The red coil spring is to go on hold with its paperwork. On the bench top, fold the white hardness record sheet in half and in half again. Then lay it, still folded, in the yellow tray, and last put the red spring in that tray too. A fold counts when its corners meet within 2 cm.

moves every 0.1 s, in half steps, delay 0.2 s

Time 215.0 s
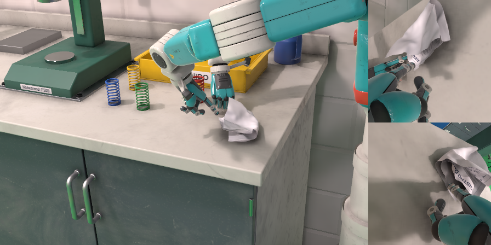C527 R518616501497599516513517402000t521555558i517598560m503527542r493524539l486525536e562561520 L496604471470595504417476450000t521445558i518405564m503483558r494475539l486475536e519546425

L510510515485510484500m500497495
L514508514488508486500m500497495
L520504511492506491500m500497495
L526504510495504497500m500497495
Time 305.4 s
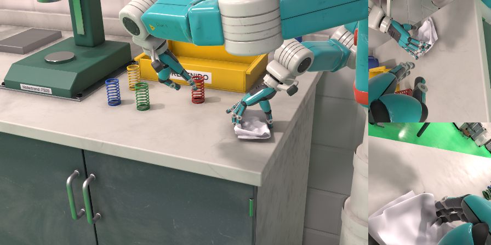C527 R530612474499599484400500504057t503497581i514563583m503564583r492565580l479583554e590583513 L484582454462592512417473451034t521446559i518405563m503398567r494475539l486475536e521539410

R502486500
R502486500
R504486501
R504486501
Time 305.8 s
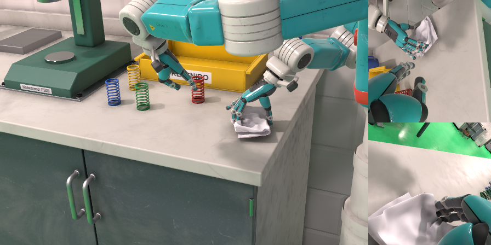C527 R530609474499599484400500504057t503497581i514563583m503564583r492565580l479583554e589583513 L484582455462592512417473451034t521446559i518405563m503398567r494475539l486475536e521539410

R502488502
R502492500
hold
hold
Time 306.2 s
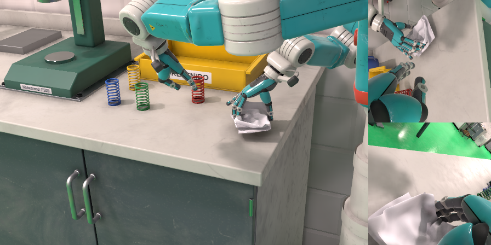C527 R530607474499599484400500504057t503497581i514563583m503564583r492565580l479583554e589583513 L484582455462592512417473451034t521446559i518405563m503398567r494475539l486475536e521539410

hold
R502490502
R502480502
R502474502
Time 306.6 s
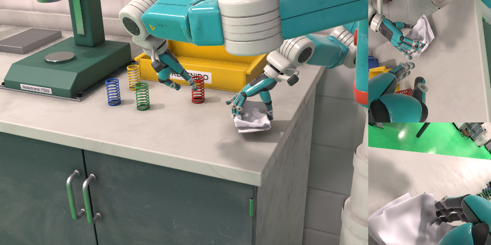C527 R530606474499599484400500504057t503497581i514563583m503564583r492565580l479583554e589583513 L484582454462592512417473451034t521446559i518405563m503398567r494475539l486475536e521539410

R504474499
R504476499
R502476502
R502474502
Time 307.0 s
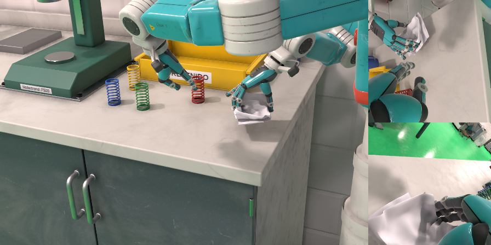C527 R530601474499599484400500504057t503497581i514563583m503564583r492565580l479583554e587582513 L484582454462592512417473451034t521446559i518405563m503398567r494475539l486475536e521539410

R502476502
R504486501
R504494499
hold
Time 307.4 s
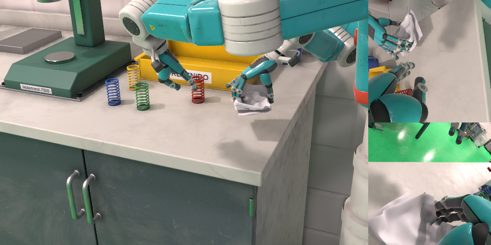C527 R530597474499599484400500504057t503497581i514563583m503564583r492565580l479583554e585582513 L484582455462592512417473451034t521446559i518405563m503398567r494475539l486475536e521538410

hold
hold
R501490508
R499480518
R495466533
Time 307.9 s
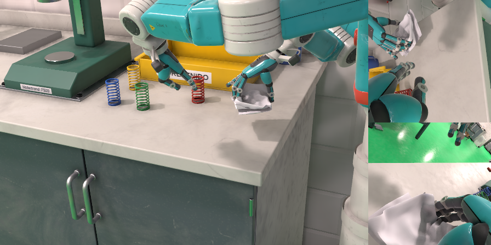C527 R530596474499599484400500504057t503497581i514563583m503564583r492565580l479583554e585582513 L484582454462592512417473451034t521446559i518405563m503398567r494475539l486475536e521539410

R493458546500502500500
R492460562500504500500
R492468574500508500500
R491480581500510500500
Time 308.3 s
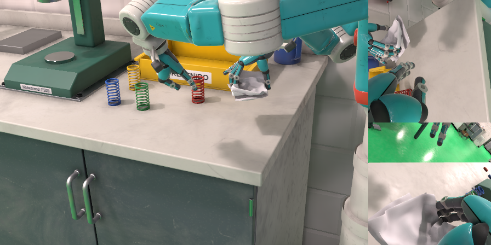C527 R528589483499599484400500505057t503497581i514563583m503564583r492565580l479583554e583579518 L484582455462592512417473451034t521446559i518405563m503398567r494475539l486475536e521538410

R491492584502512500500
R491496584502514500500e517480544
R491498584500514500500
R492498586500514500500
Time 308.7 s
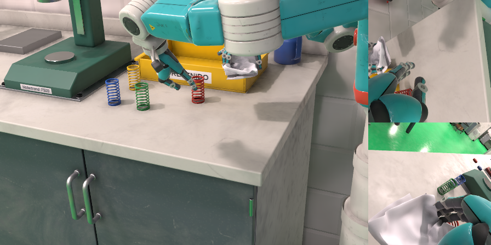C527 R525586500498599484401501514056t503497581i514563583m503564583r492565580l479583554e586575527 L484582455462592512417473451034t521446559i518405563m503398567r494475539l486475536e521538410

R492500586500514500500
R491498584500514502500
R491498584500512502500
R493498584500512500500
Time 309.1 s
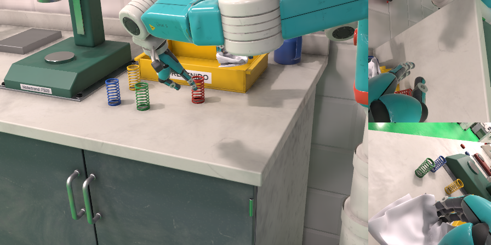C527 R522586518497599484403501524056t503497581i514563583m503564583r492565580l479583554e590571533 L484582455462592512417473451034t521446559i518405563m503398567r494475539l486475536e521538410

R491500584500514500500
R491500584502514500500
R491500582502514500500
R493506580500514500500
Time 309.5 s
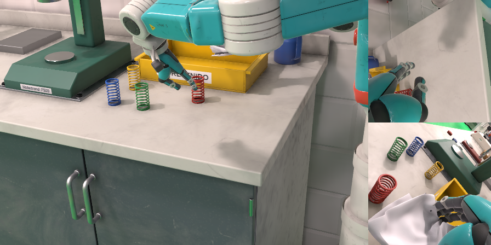C527 R520586536495599485405501533056t503497581i514563583m503564583r492565580l479583554e590567537 L484582455462592512417473451034t521446559i518405563m503398567r494475539l486475536e521538410

R492520576500512502500
R496544561
R497564541502504500500
R500572522
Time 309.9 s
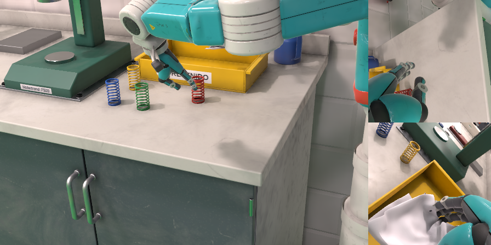C527 R518589551494599485408500540056t503497581i514563583m503564583r492565580l479583554e588565539 L484582455462592512417473451034t521446559i518405563m503398567r494475539l486475536e521538410

R502568512
R503552504
R502534500
R502524498
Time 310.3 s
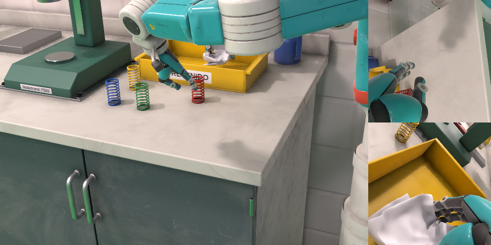C527 R517605556494599485409501541056t503497581i514563583m503564583r492565580l479583554e587568536 L484582455462592512417473451034t521446559i518405563m503398567r494475539l486475536e521538410

R504520497
R504518497
R504516497
hold
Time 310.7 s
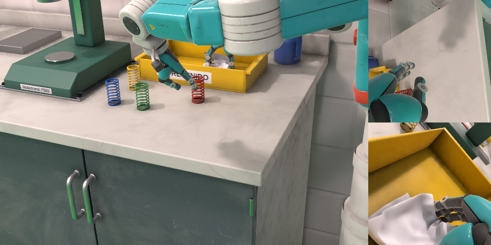C527 R517610556494599486409501541056t503497581i514563583m503564583r492565580l479583554e586569534 L484582455462592512417473451034t521446559i518405563m503398567r494475539l486475536e521538410

R502502500
hold
hold
R504498497
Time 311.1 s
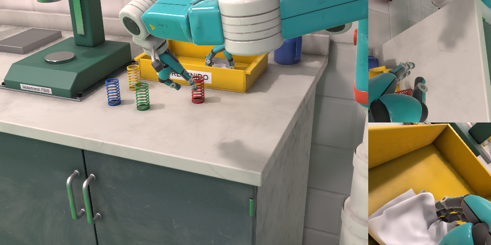C527 R517611556494599486409501541056t503498582i514563583m503563583r492564580l479583554e585569534 L484582455462592512417473451034t521446559i518405563m503398567r494475539l486475536e521538410

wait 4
R504498497
hold
R504498497
hold
R504498497
hold
hold
R504494497
hold
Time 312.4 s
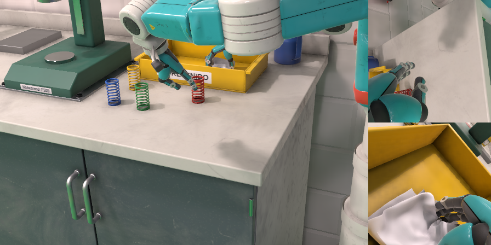C527 R517611555494599486409501541056t503498582i514563583m503563583r492564580l479583554e585569534 L484582455462592512417473451034t521446559i518405563m503398567r494475539l486475536e521538410

hold
hold
Rt498491497i500509498m500512499r499510498
Rt498485495i501517494m500517497r499514496
Ri501516493m500516497r499513496
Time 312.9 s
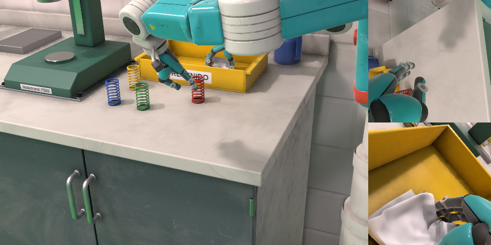C527 R517611555494599486409501541056t503498581i514564583m503564583r492565580l479583554e586569534 L484582455462592512417473451034t521446559i518405563m503398567r494475539l486475536e521538410

Rm500512497r499509497
hold
hold
hold
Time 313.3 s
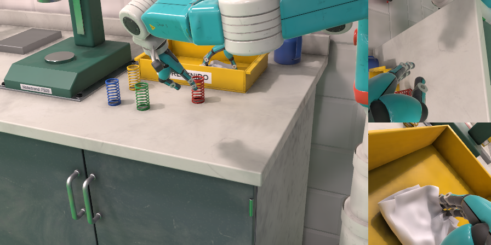C527 R517611555494599486409501541064t501485577i515581576m503582580r490581576l479583554e586569534 L484582455462592512417473451034t521446559i518405563m503398567r494475539l486475536e521538410

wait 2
R497490505
R493482509500502502500
R493474507
R497472505
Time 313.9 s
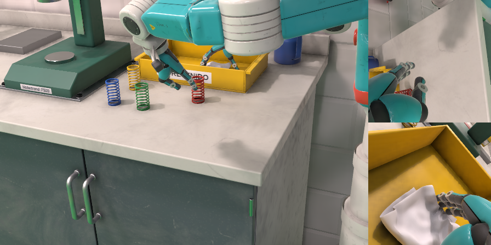C527 R516609556494599486409500541064t501484576i515581576m503584580r490582576l479583554e584568534 L484582455462592512417473451034t521446559i518405563m503398567r494475539l486475536e521538410

R498470502
R500472500
R502482498
hold
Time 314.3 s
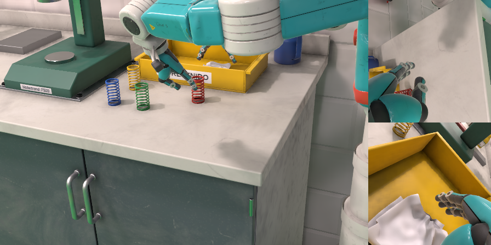C527 R515603557493599486409500541064t501484576i515581576m503584580r490582576l479583554e584566536 L484582455462592512417473451034t521446559i518405563m503398567r494475539l486475536e521538410

hold
hold
R501500482505500491500
R501500467509498482500
R500498460513498478500
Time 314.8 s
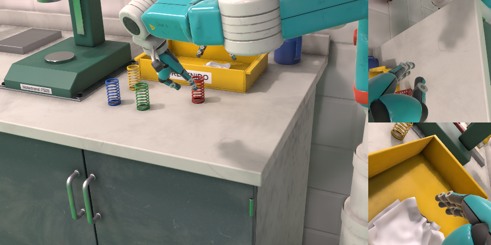C527 R515603556496599487409502541064t501483576i515581576m503584580r490582576l479583554e584566536 L484582455462592512417473451034t521446559i518405563m503398567r494475539l486475536e521538410

R500498462513498480500
R502498475508500489500
R502498489503500495500
hold
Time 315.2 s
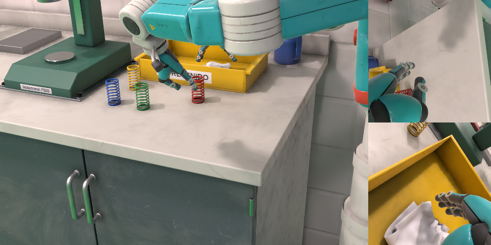C527 R515603549509599495409510541064t501483576i515581576m503584580r490582576l479583554e581567534 L484582455462592512417473451034t521446559i518405563m503398567r494475539l486475536e521538410

hold
R506480497
R507458493
R508436485
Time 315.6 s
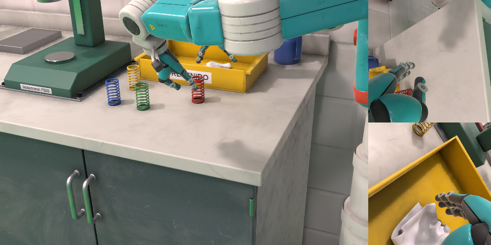C527 R515603549509599495409511541064t501483576i515581576m503584580r490582576l479583554e581567534 L484582455462592512417473451034t521446559i518405563m503398567r494475539l486475536e521538410

R506424473500498502500
R498434448503494506500
R488456425503490508500
R479480410504488510500
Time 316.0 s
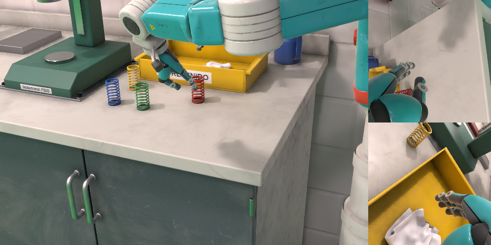C527 R515588543508600497409508540064t501483576i515581576m503584580r490582576l479583554e581565536 L484582455462592512417473451034t521446559i518405563m503398567r494475539l486475536e521538410

R476496405504486512500
R476504403504486512500
R477504408502488512500
R482504424502490510500
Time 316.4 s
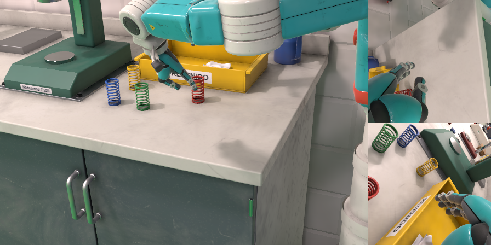C527 R510586524500600500405500531064t501483576i515581576m503584580r490582576l479583554e577568529 L484582455462592512417473451034t521446559i518405563m503398567r494475539l486475536e521538410

R486502441501492508500
R495500468501494504500
hold
hold
